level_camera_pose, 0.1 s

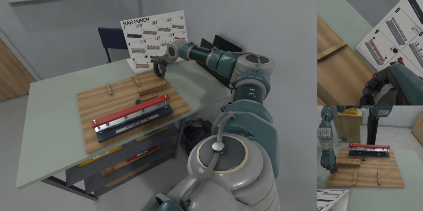R 6 500 667, 0 100 0, -62 0 79, 21, tips 15 27 124, 24 61 125, 6 64 125, -10 40 61, -21 39 55. Base. Camera 1348, 0 76 65, 100 0 0
R502625417500600500438500579021t500500500i500500500m500500500r500500500l500500500 B500500500

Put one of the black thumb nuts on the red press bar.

R502625417500600500437500577006t500513497i499493498m500493498r500500497l500500498
